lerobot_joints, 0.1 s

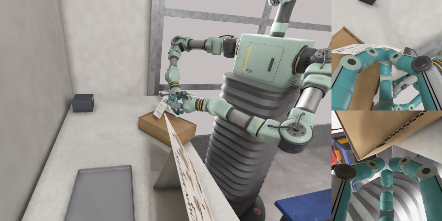R joints 79 80 -122 122 -60 18 -45, 351 -251 85, 28 71 -64, -70 -31 -65, 7, tips 0 -12 147, 10 6 147, -10 6 146. L joints 55 16 -82 103 -157 22 9, 460 -209 193, 26 -94 -20, -19 -26 95, 0, tips 0 5 147, 7 -4 147, -7 -6 146. Torso joints 462. Base. Camera 1003 422 549, -57 -69 -44, -80 60 8
{"right_j1.pos": 79.4, "right_j2.pos": 80.5, "right_j3.pos": -122.3, "right_j4.pos": 122.0, "right_j5.pos": -60.1, "right_j6.pos": 18.0, "right_j7.pos": -45.2, "right_grip.pos": 5, "right_thumb_x.pos": 0.0, "right_thumb_y.pos": -11.8, "right_thumb_z.pos": 146.8, "right_index_x.pos": 10.1, "right_index_y.pos": 5.8, "right_index_z.pos": 146.6, "right_middle_x.pos": -10.0, "right_middle_y.pos": 5.8, "right_middle_z.pos": 146.4, "left_j1.pos": 55.3, "left_j2.pos": 16.1, "left_j3.pos": -82.2, "left_j4.pos": 103.3, "left_j5.pos": -157.3, "left_j6.pos": 21.5, "left_j7.pos": 9.3, "left_grip.pos": 0, "left_thumb_x.pos": 0.0, "left_thumb_y.pos": 5.1, "left_thumb_z.pos": 146.6, "left_index_x.pos": 6.9, "left_index_y.pos": -4.0, "left_index_z.pos": 147.0, "left_middle_x.pos": -7.2, "left_middle_y.pos": -5.9, "left_middle_z.pos": 146.3, "t1.pos": 462.2, "forward.pos": 0.0, "left.pos": 0.0, "turn_left.pos": 0.0}

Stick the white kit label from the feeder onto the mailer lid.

{"right_j1.pos": 59.5, "right_j2.pos": 76.9, "right_j3.pos": -111.6, "right_j4.pos": 125.7, "right_j5.pos": -53.6, "right_j6.pos": 0.9, "right_j7.pos": -55.0, "right_grip.pos": 5, "right_thumb_x.pos": 0.0, "right_thumb_y.pos": -11.7, "right_thumb_z.pos": 146.5, "right_index_x.pos": 9.8, "right_index_y.pos": 6.4, "right_index_z.pos": 147.1, "right_middle_x.pos": -10.4, "right_middle_y.pos": 6.2, "right_middle_z.pos": 146.7, "left_j1.pos": 55.2, "left_j2.pos": 16.2, "left_j3.pos": -82.1, "left_j4.pos": 103.4, "left_j5.pos": -157.4, "left_j6.pos": 21.6, "left_j7.pos": 9.3, "left_grip.pos": 0, "left_thumb_x.pos": 0.0, "left_thumb_y.pos": -1.3, "left_thumb_z.pos": 143.3, "left_index_x.pos": -2.2, "left_index_y.pos": 0.9, "left_index_z.pos": 141.9, "left_middle_x.pos": -1.0, "left_middle_y.pos": 0.2, "left_middle_z.pos": 142.1, "t1.pos": 462.2, "forward.pos": -0.1, "left.pos": 0.1, "turn_left.pos": 0.0}
